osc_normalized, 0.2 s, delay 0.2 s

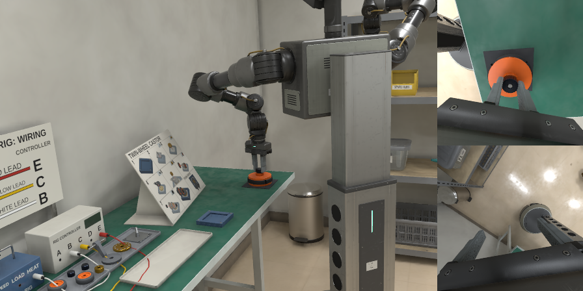R 423 -447 444, 0 0 -100, -99 -16 0, 110. L 315 209 67, 0 0 -100, 87 49 0, 30. Base. Camera -1406 919 631, 93 -29 -23, -31 -95 -8

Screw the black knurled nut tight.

[0.000, 0.000, 0.000, 0.000, 0.000, 0.000, -1.00, 0.000, 0.001, 0.000, -0.013, 0.003, -0.627, 1.00, 0.000, 0.000, 0.000]
